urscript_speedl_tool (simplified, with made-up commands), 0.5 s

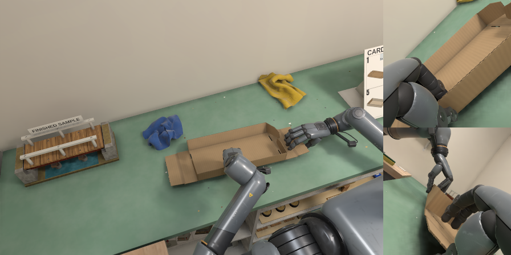R 335 988 688, -63 76 -14, -75 -65 -16, 50, tips 17 13 124, 27 80 125, 6 80 124, -16 80 121. L 94 966 590, 0 100 5, 8 5 -100, 0, tips 17 -39 123, 24 -51 125, 6 -50 123, -13 -47 121. Camera 1027, -5 77 63, 100 7 0

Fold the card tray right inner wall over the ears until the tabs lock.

right: speedl(in_tool([0.000, 0.000, 0.000, 0.00, 0.00, 0.00]), a=5)
right: rq_move(124)
right: set_thumb([0.001, 0.002, 0.000])
right: set_index([0.000, 0.000, 0.000])
right: set_middle([0.000, 0.000, 0.000])
right: set_ring([0.000, 0.000, 0.000])
left: speedl(in_tool([-0.002, 0.000, 0.044, 0.00, 0.00, 0.00]), a=5)
left: rq_move(255)
left: set_thumb([0.000, 0.000, 0.000])
left: set_index([0.000, 0.000, 0.000])
left: set_middle([0.000, 0.000, 0.000])
left: set_ring([0.000, 0.000, 0.000])
